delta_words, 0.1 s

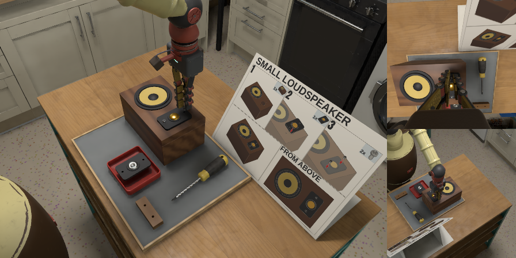R -22 632 679, 0 100 0, 60 0 -80, 7. Camera 803, 0 74 67, 100 0 0

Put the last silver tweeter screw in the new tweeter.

R down 5 away 1 tipaway 0 close 7
